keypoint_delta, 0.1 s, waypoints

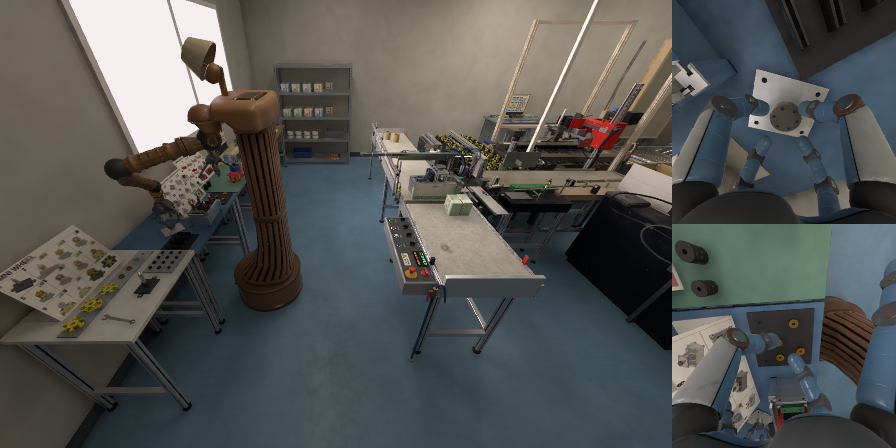R -1032 903 2030, 0 100 0, 66 0 -75, 26, tips 0 -23 179, 146 0 158, 0 22 178, -146 0 158. L -1191 1025 1472, 0 100 -1, 28 0 -96, 63, tips 0 41 179, 42 0 179, 0 -41 179, -41 0 179. Base. Camera 1101, 0 58 82, 100 0 0

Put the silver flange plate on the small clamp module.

R500500500t500500500i499500501r500500500 L499516500505500495500500503t500500500i501500500m500500500r500500500 B500500500
